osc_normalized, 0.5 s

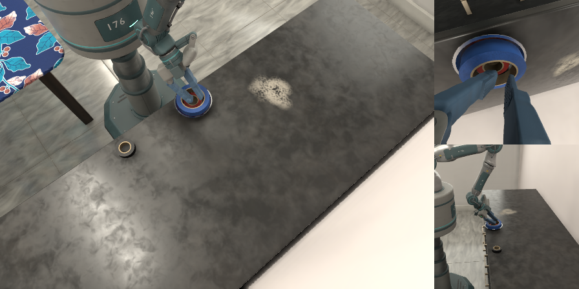R 444 69 57, 64 11 -76, 34 85 40, 20. Camera 873 -189 904, -28 22 -93, 63 78 -1

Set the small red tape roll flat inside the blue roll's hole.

[-0.007, -0.002, 0.409, -0.176, 0.183, 0.199, -0.30]
